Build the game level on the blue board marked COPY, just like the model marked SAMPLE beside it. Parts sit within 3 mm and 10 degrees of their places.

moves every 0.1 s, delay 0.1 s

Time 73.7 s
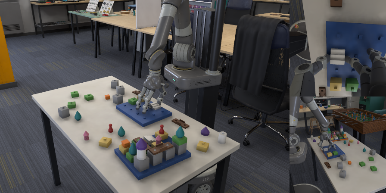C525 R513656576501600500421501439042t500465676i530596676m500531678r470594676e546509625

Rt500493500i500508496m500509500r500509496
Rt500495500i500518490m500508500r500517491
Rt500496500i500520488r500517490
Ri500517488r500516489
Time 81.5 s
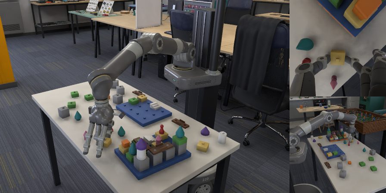C525 R454661494501600500466500406038t500468676i530608670m500529678r470608670e508571574

R499488500501501500500i500493504r500492504
R499483500
R501480500500500500500i500495502
R501475501r500496502
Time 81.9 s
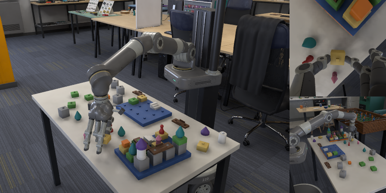C525 R454655494500600501465501406038t500468676i530600674m500529678r470599675e508570574

R502470502500499500500i500496501r500496502
R503468503i500497501
R507471510500496500500
R513479520501492500500
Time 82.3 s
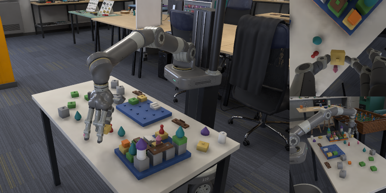C525 R455642495500600500467500406038t500468676i530596676m500529678r470595676e510564576

R518486527501490500500
R522493531500488500500
R523497535500486499500
R524499537501484499500
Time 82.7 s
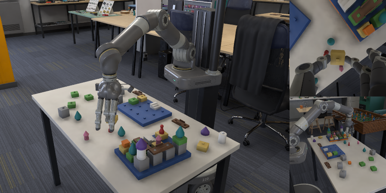C525 R463637507500600500484500401038t500468676i530595676m500529678r470595676e514545586

R524500537501484500500
R526500536501484500500
R526499537501484499500
R527500537501484499500
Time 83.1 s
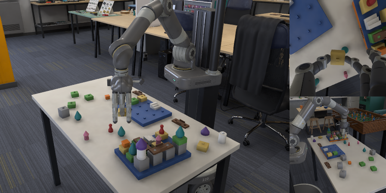C525 R474637523499600500509500400038t500468676i530595676m500529678r470595676e520529600

R526501538501484499500
R525500538501483500500
R524499537501484500500
R525498538501484499500
